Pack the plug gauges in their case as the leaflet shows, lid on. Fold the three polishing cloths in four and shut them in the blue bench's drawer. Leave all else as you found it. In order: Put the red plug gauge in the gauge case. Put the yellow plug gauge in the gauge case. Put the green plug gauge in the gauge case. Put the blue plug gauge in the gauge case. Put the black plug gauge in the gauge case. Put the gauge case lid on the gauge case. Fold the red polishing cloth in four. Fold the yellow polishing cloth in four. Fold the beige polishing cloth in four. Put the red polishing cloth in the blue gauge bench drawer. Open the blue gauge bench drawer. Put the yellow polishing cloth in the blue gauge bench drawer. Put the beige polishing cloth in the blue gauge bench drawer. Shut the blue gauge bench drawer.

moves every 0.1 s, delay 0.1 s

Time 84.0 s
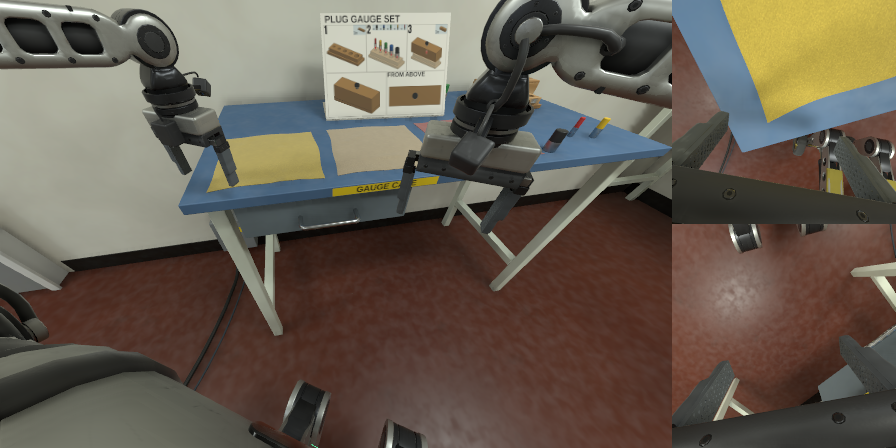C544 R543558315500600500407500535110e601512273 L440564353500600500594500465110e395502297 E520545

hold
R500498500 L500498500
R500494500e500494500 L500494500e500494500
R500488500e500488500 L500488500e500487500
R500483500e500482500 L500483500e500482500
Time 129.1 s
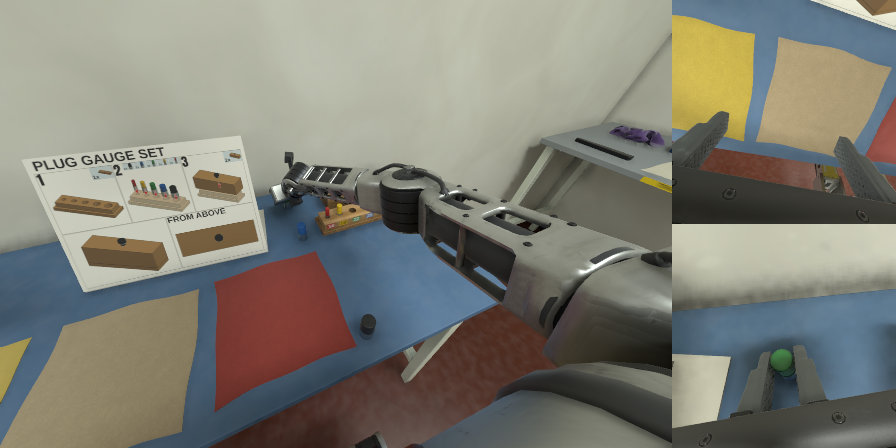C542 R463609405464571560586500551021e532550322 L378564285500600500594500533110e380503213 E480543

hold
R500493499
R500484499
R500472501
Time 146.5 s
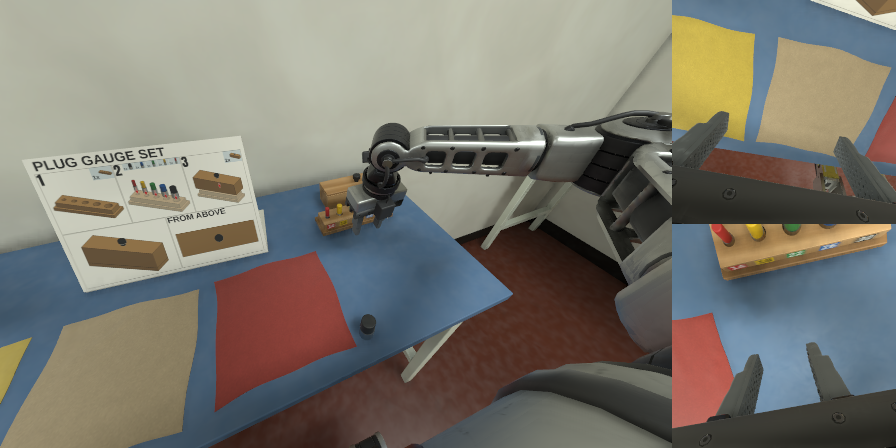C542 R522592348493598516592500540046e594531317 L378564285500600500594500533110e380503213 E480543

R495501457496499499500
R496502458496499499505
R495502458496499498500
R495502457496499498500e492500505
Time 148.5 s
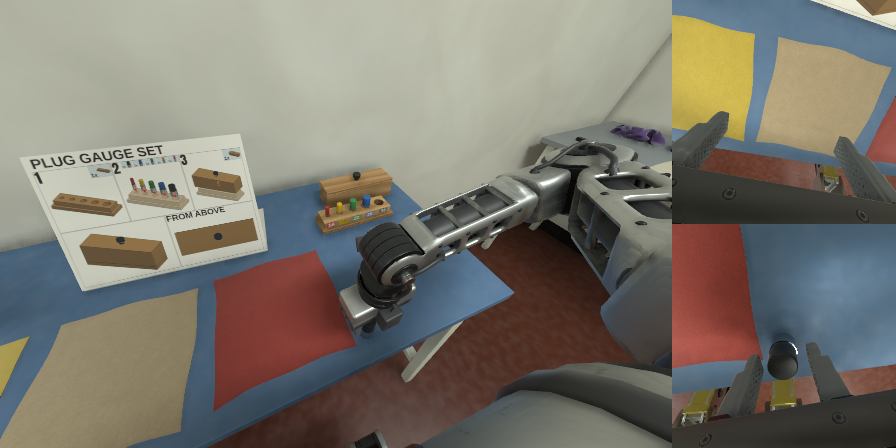C542 R519608300498600503590500543046e588540320 L378563285500600500594500533110e380502213 E480543

hold
hold
R500500500500500500460
R500500500500500500460
R500500500500500500461
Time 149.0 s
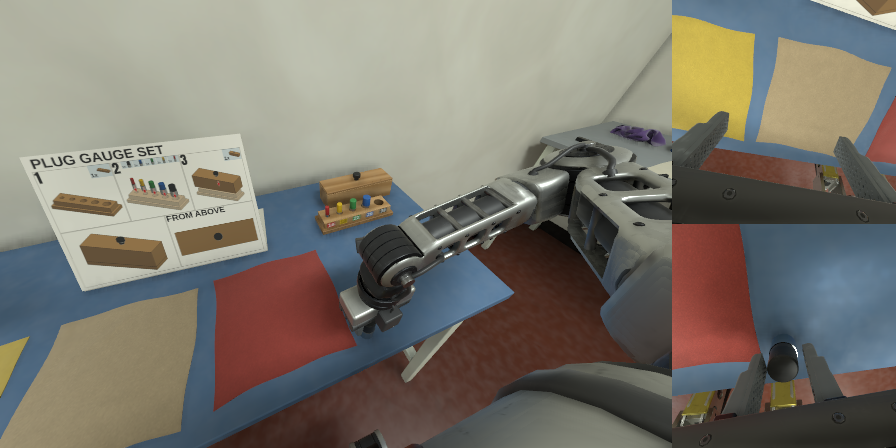C542 R519609301498600503590500543027e588541320 L378563285500600500594500533110e380502213 E480543

hold
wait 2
R500493500
R500486500
R500478505
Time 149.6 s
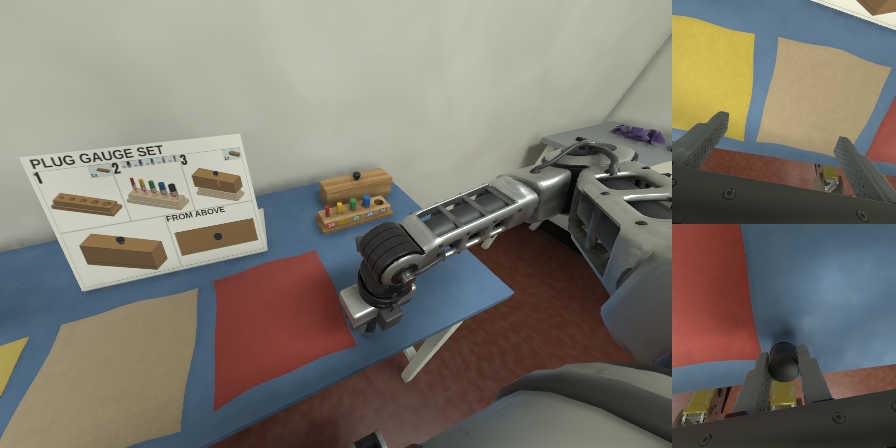C542 R519607300498600503590500543027e588540320 L378563285500600500594500533110e380502213 E480543

R502473512
R504476523
R506481534
R507482538e513485493
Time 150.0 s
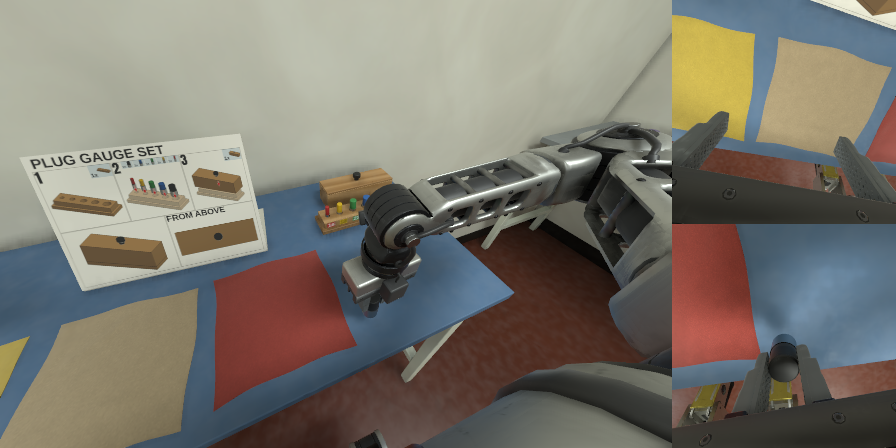C542 R521597308498600503590500543027e592535319 L378563285500600500594500533110e380502213 E480543

R507482538
R507484538
R508487539
R508491540
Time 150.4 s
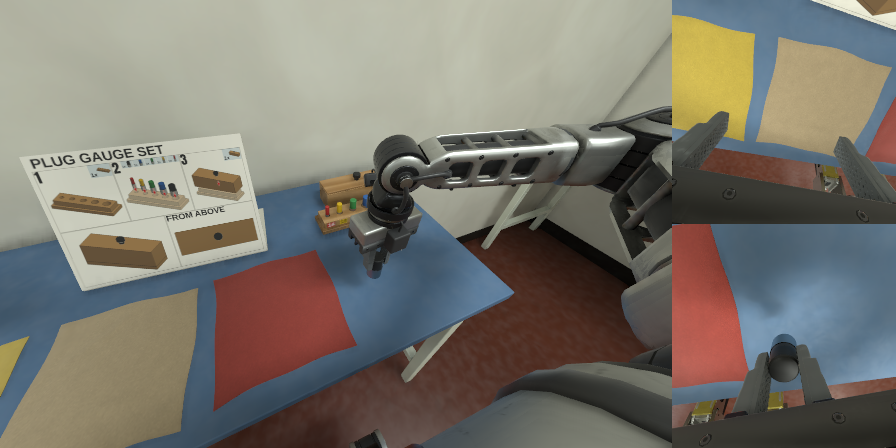C542 R524589325498600503590500543027e596530316 L378563285500600500594500533110e380502213 E480543

R507495540501501500500
R507497541
R507498541501501500500
R508499541
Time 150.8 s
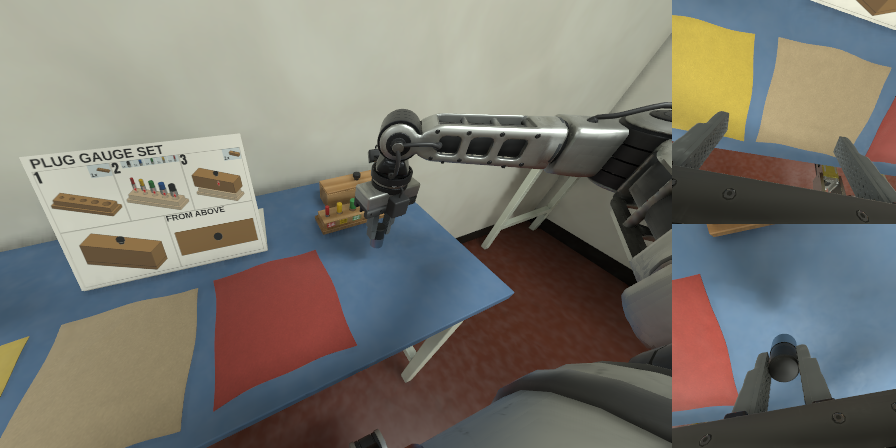C542 R528587343498600503591500542027e596529316 L378563285500600500594500533110e380502213 E480543

R508499542500501500500
R508498541500502500500
R508497540e487495507
R508497540501501500500
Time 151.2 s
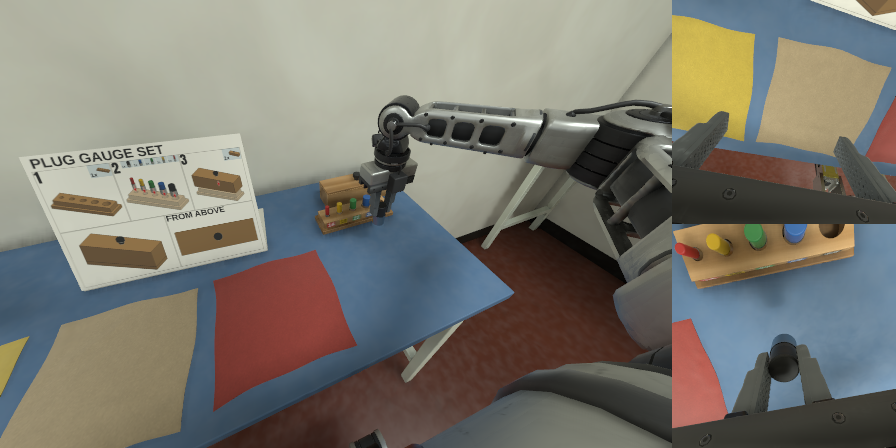C542 R531587359498600503592501540027e592529318 L378563285500600500594500533110e380502213 E480543

R507498541501501499500
R506500541501502499500
R506500542
R508500542501501500500
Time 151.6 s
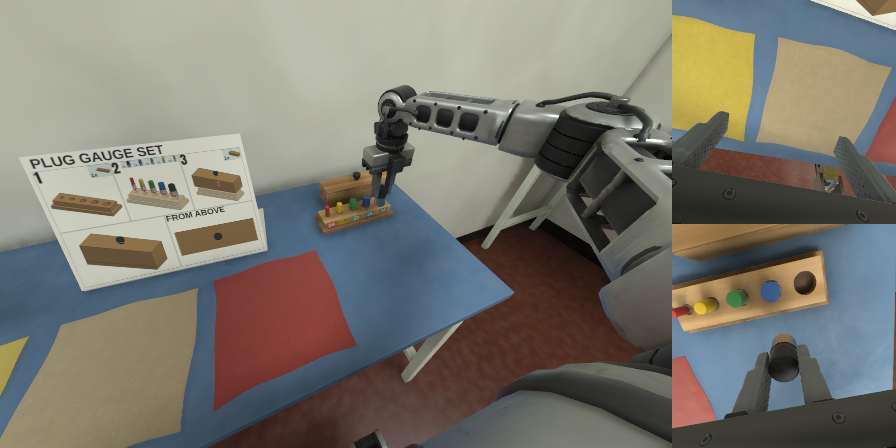C542 R535586380499600503593500538027e584529323 L378563285500600500594500533110e380502213 E480543

R508501539501501500500
R506509529
R503517518
R501519509
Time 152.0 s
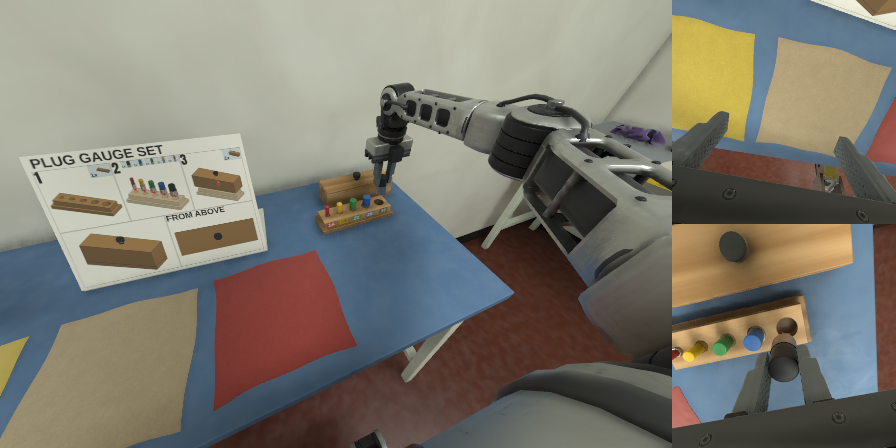C542 R539589395499600503593500537027e571530327 L378563285500600500594500533110e380502213 E480543

R500515503
R500508500500501500500
hold
hold
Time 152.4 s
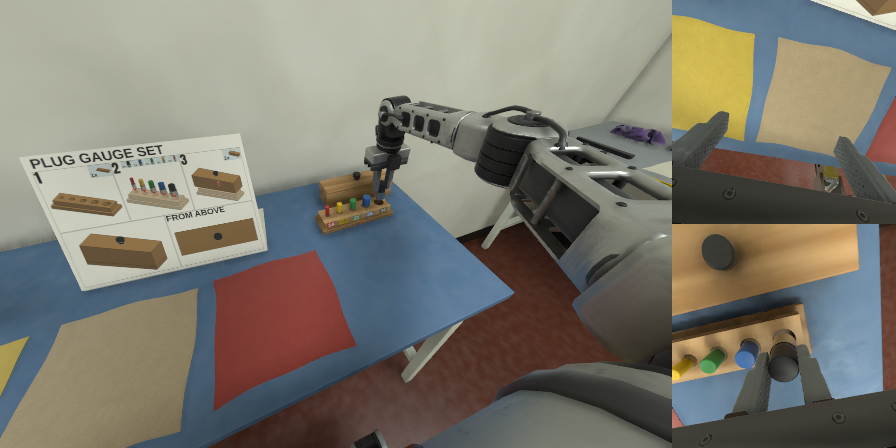C542 R539595396499600504593500536027e567534328 L378563285500600500594500533110e380502213 E480543

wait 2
R500500500
R500502500
R500504500
R500505500
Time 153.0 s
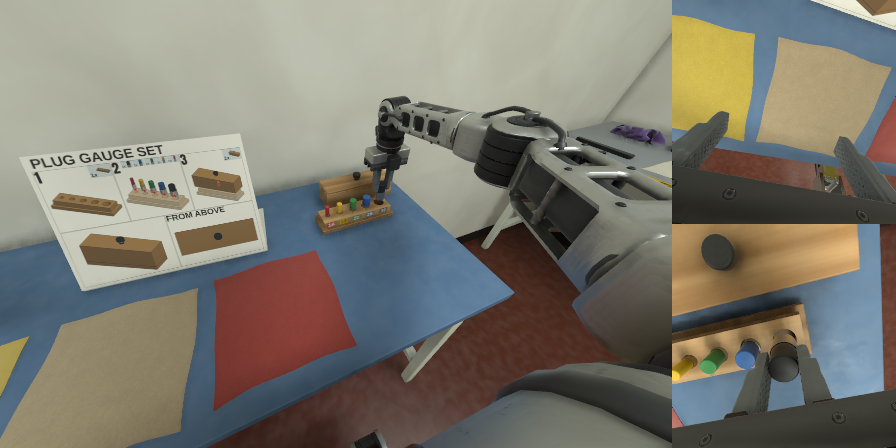C542 R539595396499600504593500536027e567534328 L378563285500600500594500533110e380502213 E480543

R500505500
R500505500
R499505500
R499504500
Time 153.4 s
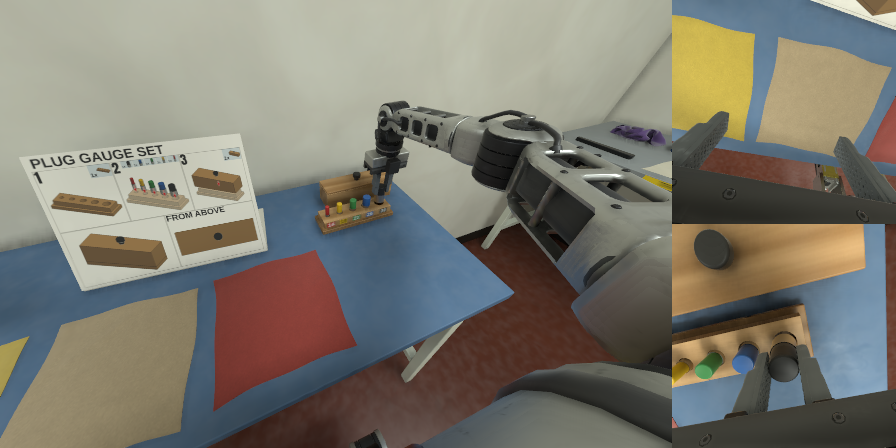C542 R539598396499600503593500536027e566535328 L378563285500600500594500533110e380502213 E480543

R500503500
R501504500
R500504499
R499505500
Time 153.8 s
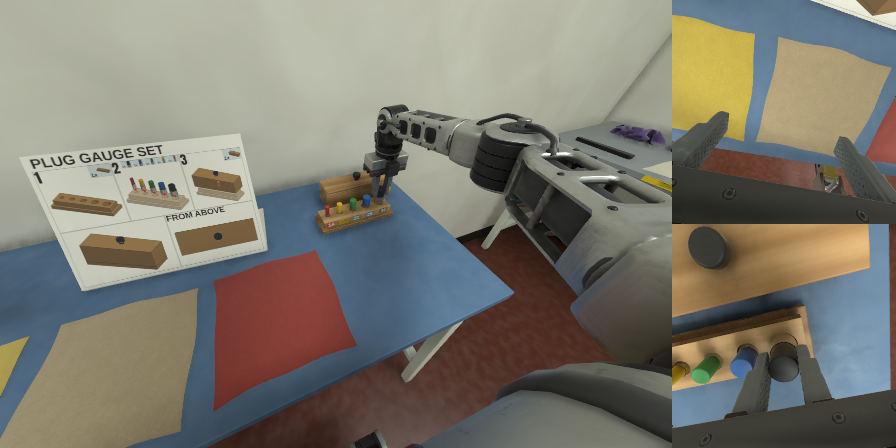C542 R539599396499600504593500536027e566536328 L378563285500600500594500533110e380502213 E480543

R500504500
R500504499
R500504499
R499504499
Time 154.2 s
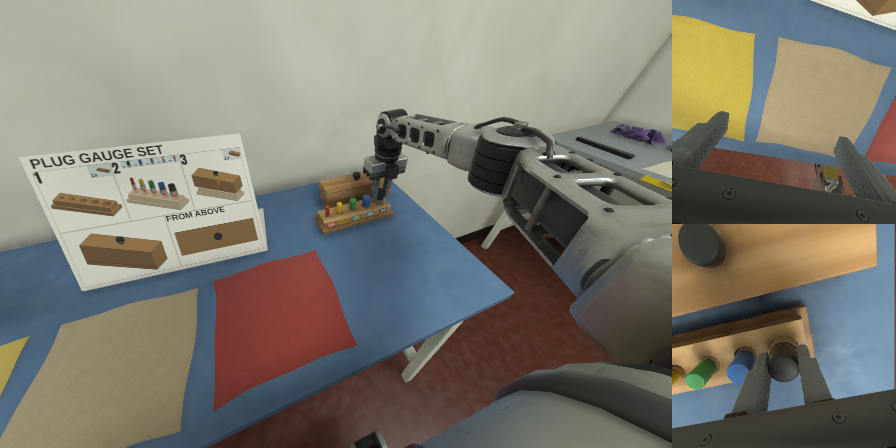C542 R539602396499600504593500536027e565537328 L378563285500600500594500533110e380502213 E480543

R499504500
R499504500
R499504500
R499504500
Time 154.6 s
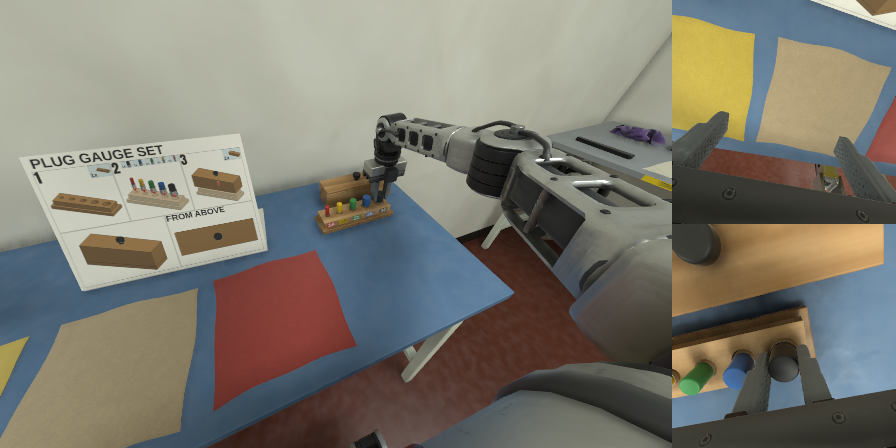C542 R539604396499600504593500536027e565538328 L378563285500600500594500533110e380502213 E480543

R499504499
R500499500
hold
hold
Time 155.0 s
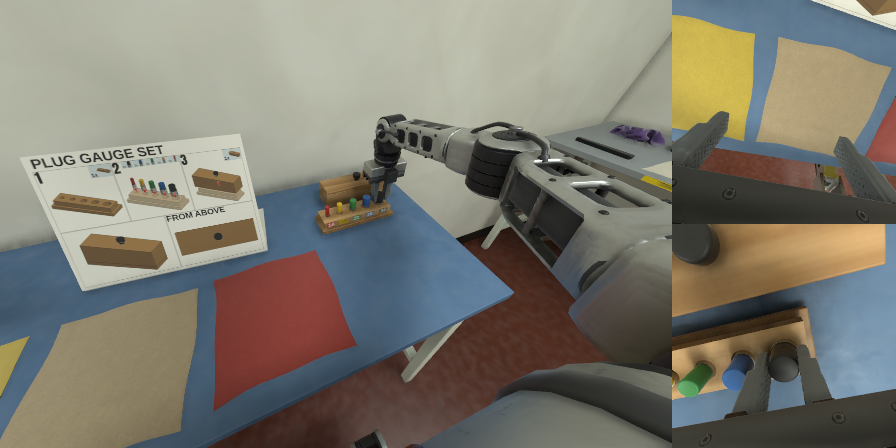C542 R539604396499600504593500536027e565538328 L378563285500600500594500533110e380502213 E480543

hold
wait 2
R500500500500500500514
R499500499500500500508
hold
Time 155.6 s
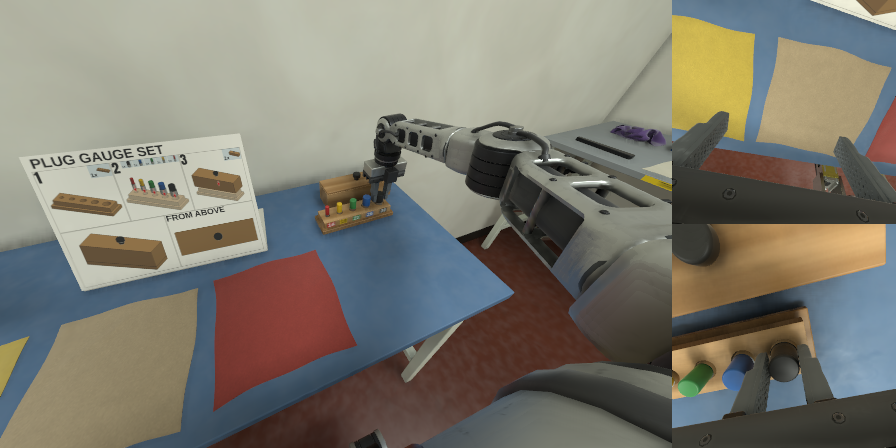C542 R539604396499600504593500536041e565538328 L378563285500600500594500533110e380502213 E480543

hold
hold
hold
R501493500
R501485501
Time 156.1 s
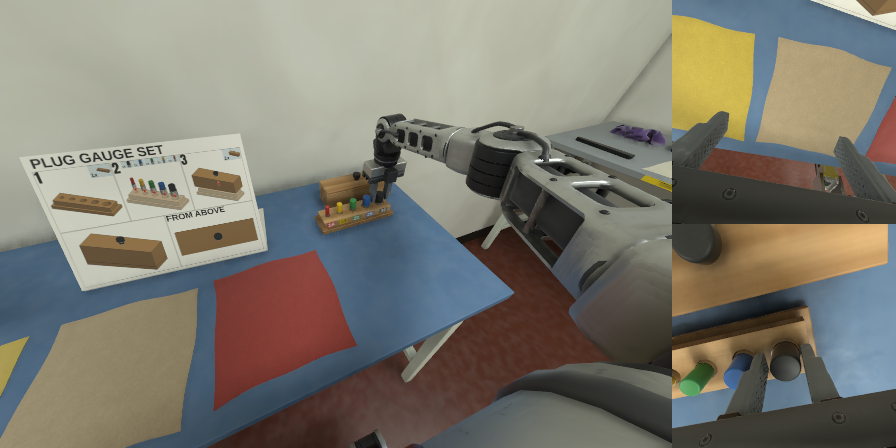C542 R539604396499600504593500536035e565538328 L378563285500600500594500533110e380502213 E480543

R501476502
R500471503501500501505
R495474508505500503500
R490481514510500504500
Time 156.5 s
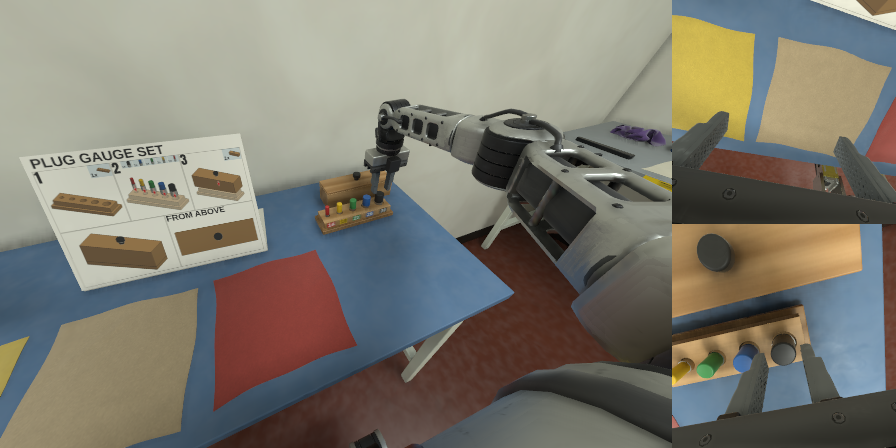C542 R539595397498600504593500536040e567534328 L378563285500600500594500533110e380502213 E480543

R486488518513500505500
R484492519514500506503
R483493520515500506500
R484493522515500506503
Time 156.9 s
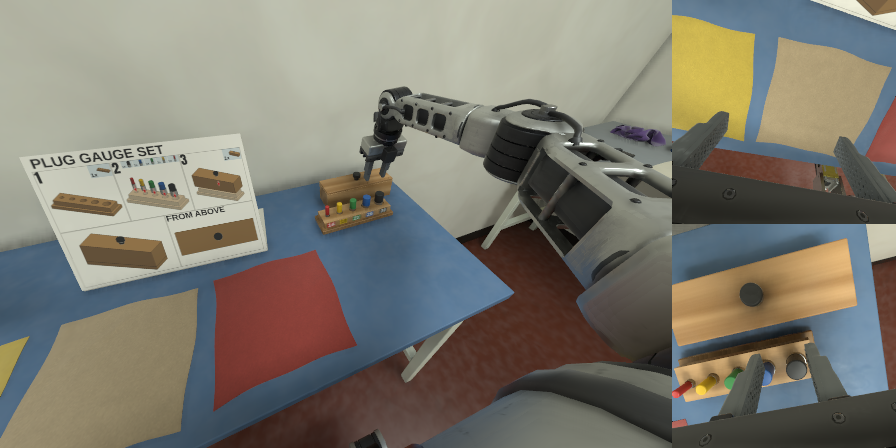C542 R533588404491597522593500536043e570532327 L378563285500600500594500533110e380502213 E480543

R484493521515500506500
R484493520515500506500
R485494519514500506500
R487496516512500506500
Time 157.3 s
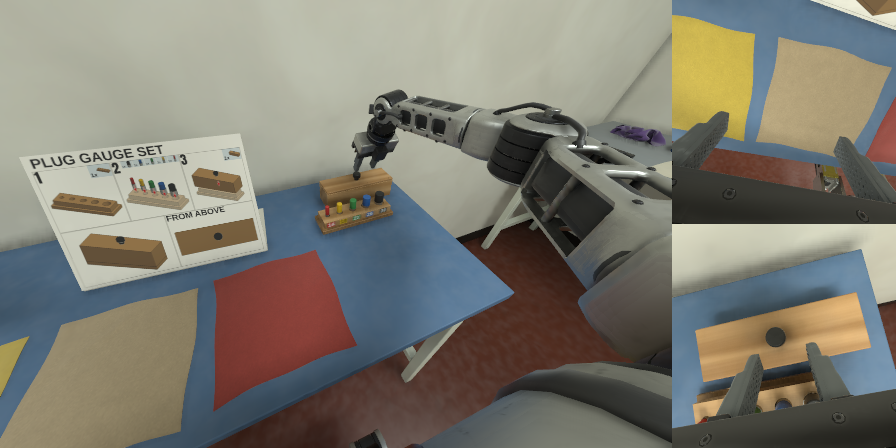C542 R526585414483588544593500536046e571533327 L378563285500600500594500533110e380502213 E480543

R492504510508500503500
R498511504503500501505
R499508501
R500502500500500500497
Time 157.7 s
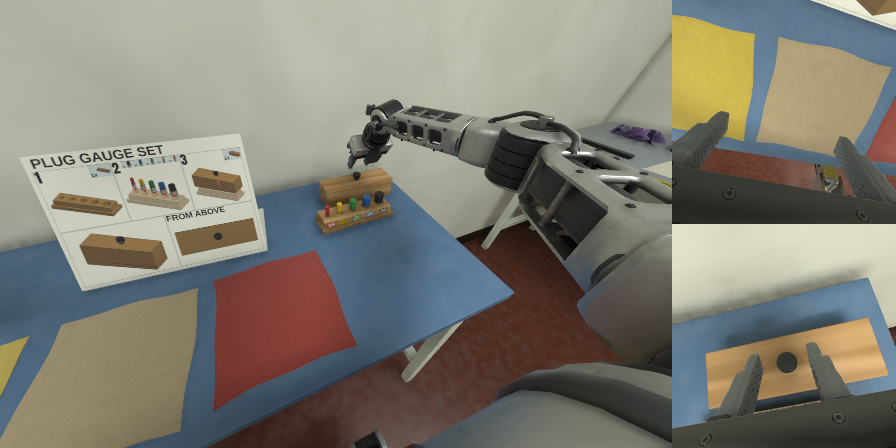C542 R523587418479581554593500536051e571535327 L378563285500600500594500533110e380502213 E480543

hold
hold
R500500500
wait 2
R499511500500500500496
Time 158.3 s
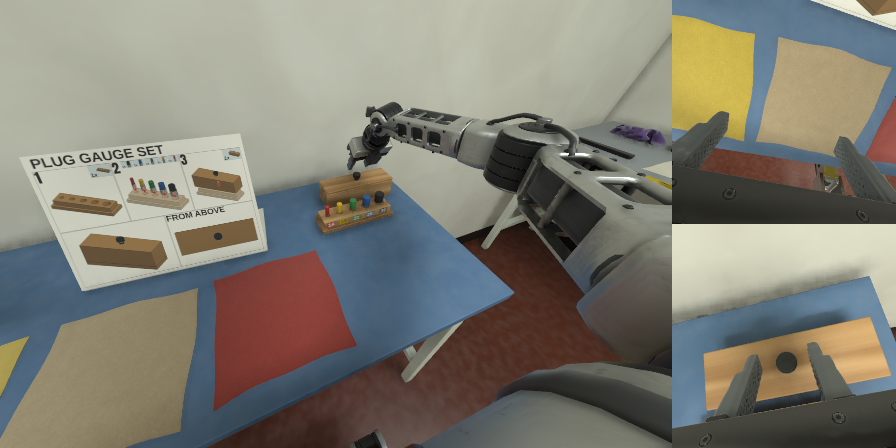C542 R523587418479581554593500536048e571536327 L378563285500600500594500533110e380502213 E480543

R499522501500500500492
R499526501
R499522501
R499513500
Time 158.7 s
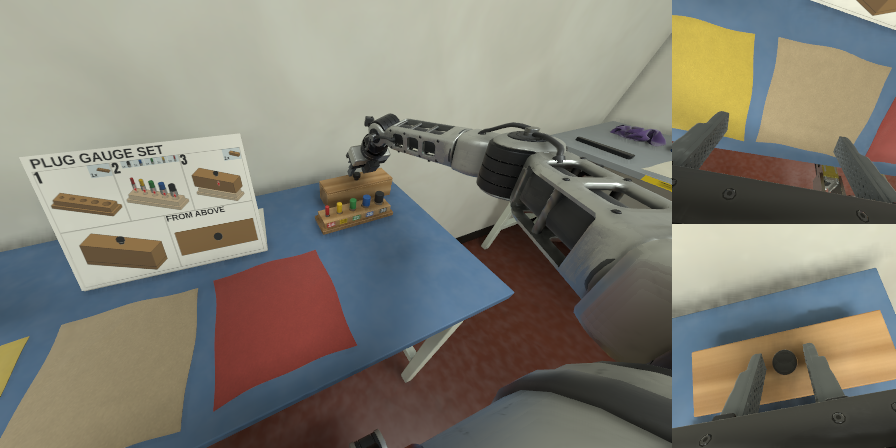C542 R522595419479582554593500536040e569539327 L378563285500600500594500533110e380502213 E480543

hold
hold
R500501500499500500460
hold
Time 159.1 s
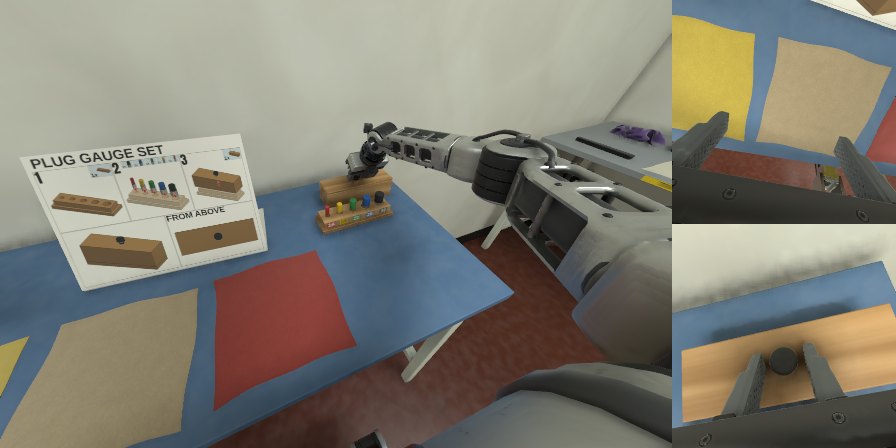C542 R522598419479581554593500536040e568541327 L378563285500600500594500533110e380502213 E480543

hold
hold
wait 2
R500496500
R500491500
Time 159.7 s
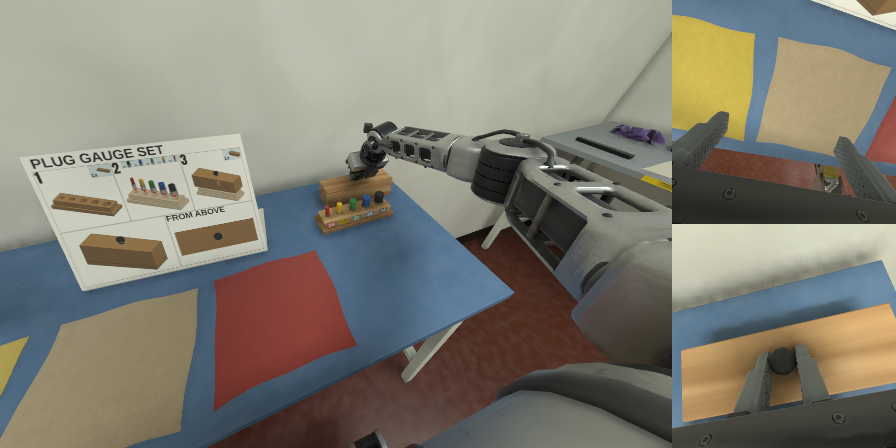C542 R522598419479582554593500536025e568541327 L378563285500600500594500533110e380502213 E480543

R500482501
R499476500
R499472500
R499471500
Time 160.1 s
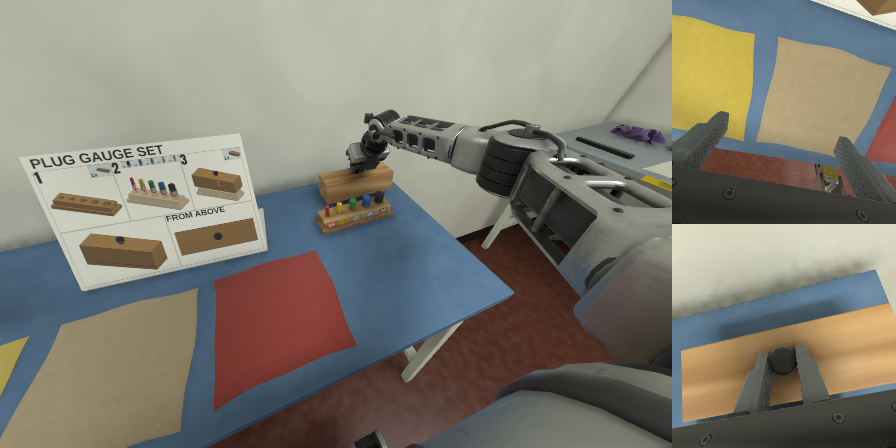C542 R522592419479582553593500536025e569538327 L378563285500600500594500533110e380502213 E480543

R500471500
R500473500
R500478497
R499483491
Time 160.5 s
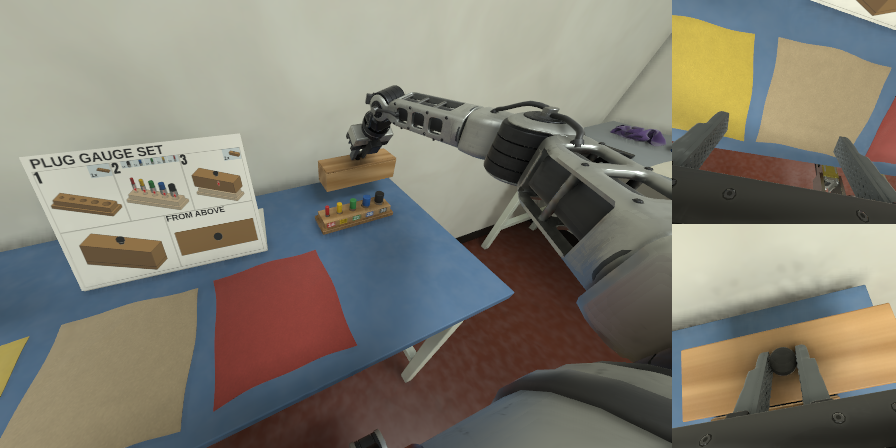C542 R522578418479582553593500536025e570532327 L378563285500600500594500533110e380502213 E480543

R499491483
R498497476
R498501473
R498501472
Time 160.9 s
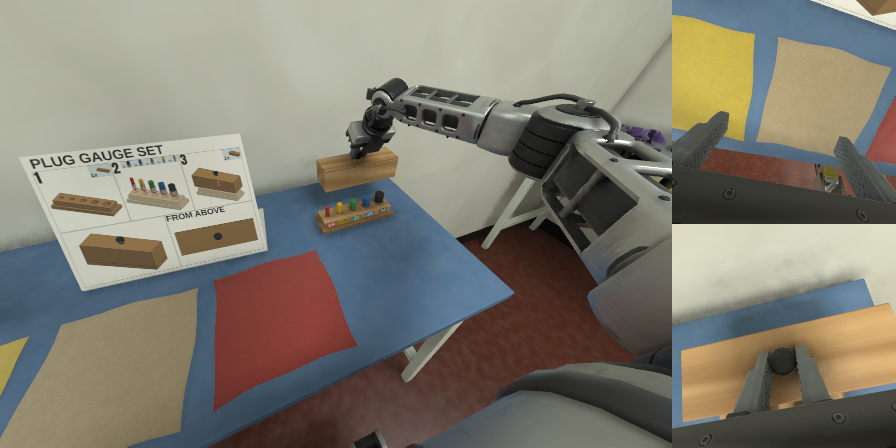C542 R521575410479582554593500536025e577530325 L378563285500600500594500533110e380502213 E480543

R498501473e519495492
R498501474
R498500474
R499501474500500500500
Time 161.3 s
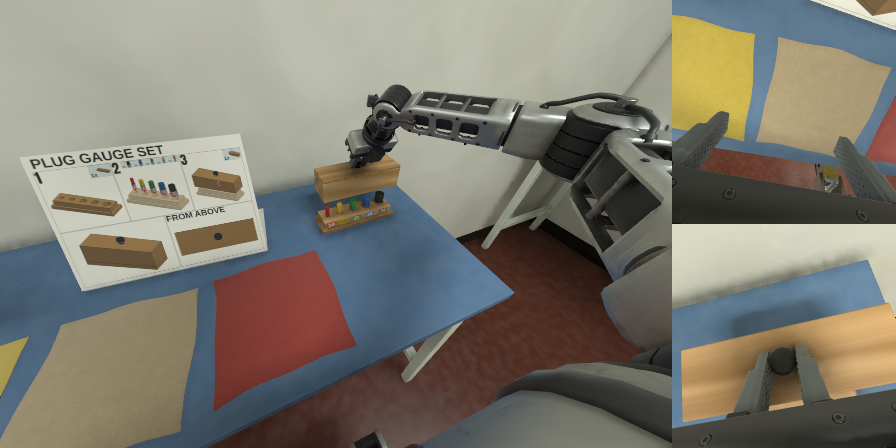C542 R520576398479582554593500536025e585529322 L378563285500600500594500533110e380502213 E480543

R499504479
R499510484
R499517491
R500520497
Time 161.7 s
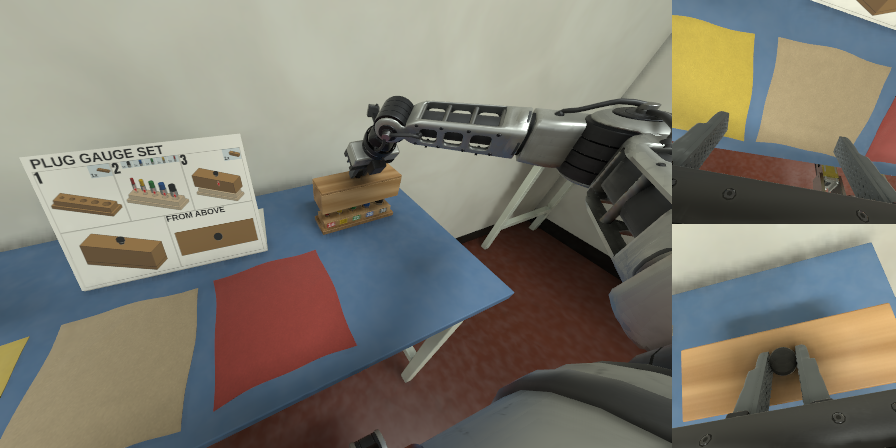C542 R520580390479582554593500536025e590529320 L378563285500600500594500533110e380502213 E480543

R500517499
R499511500
R500504500
R500501499
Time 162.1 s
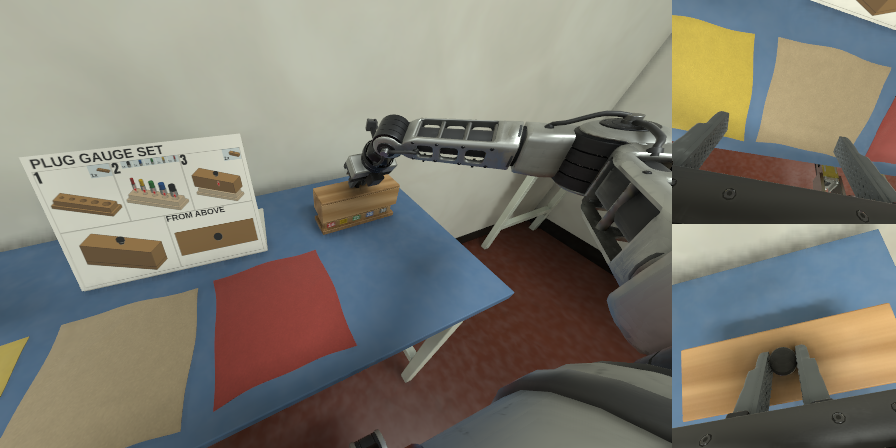C542 R519586390479582554593500536025e590532320 L378563285500600500594500533110e380502213 E480543

hold
R500499500
hold
R500501500
R500503500
R500504500
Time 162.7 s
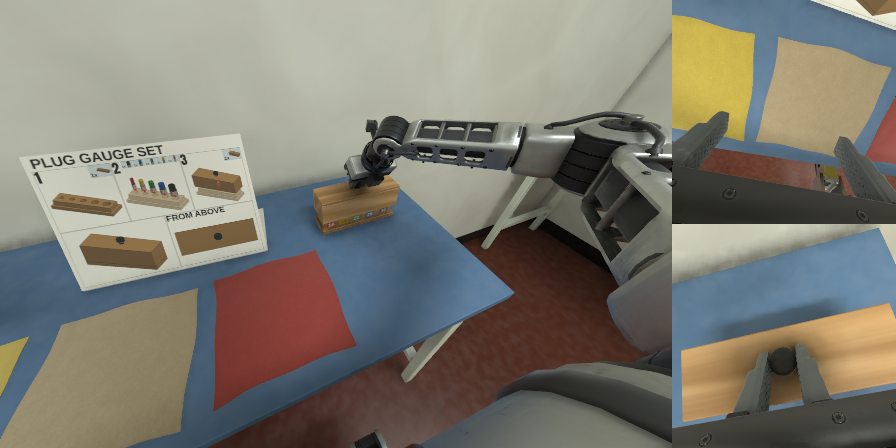C542 R519587390479582554593500536025e590533320 L378563285500600500594500533110e380502213 E480543

R500504500
R500504500
R501504500
R501505499
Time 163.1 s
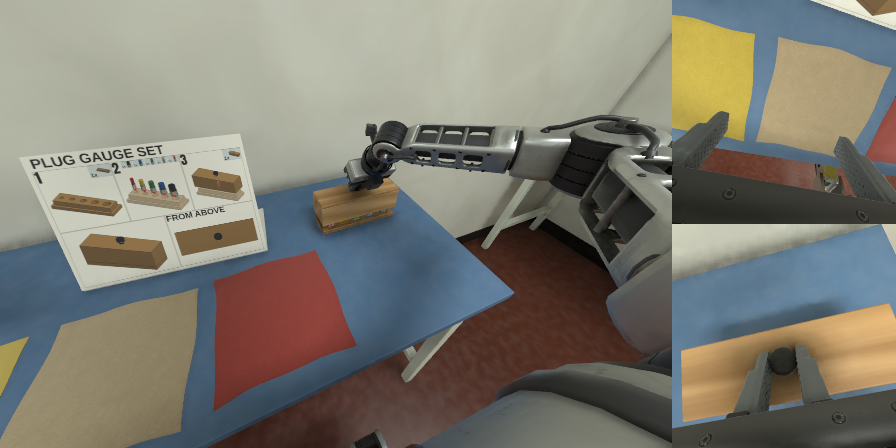C542 R519589390479582554593500536025e590533320 L378563285500600500594500533110e380502213 E480543

R501505499
R500505500
R500504500
R500504500
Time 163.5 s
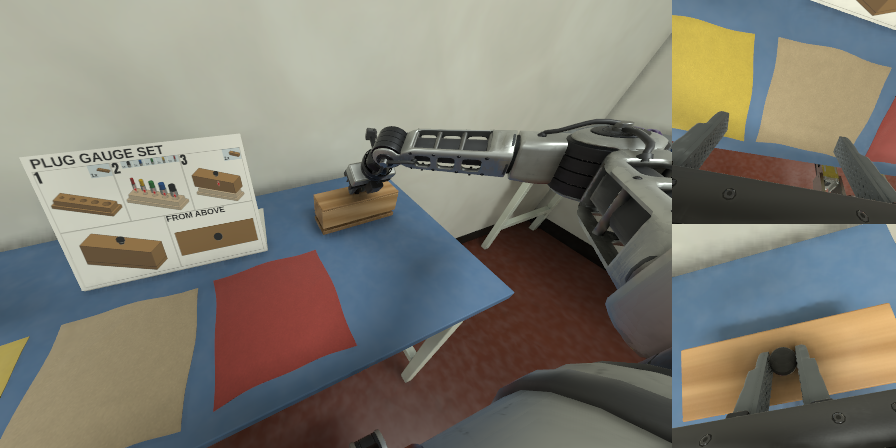C542 R520592390479582554593501536025e590535320 L378563285500600500594500533110e380502213 E480543

R500504499
R500504499
R500504500
R500504500
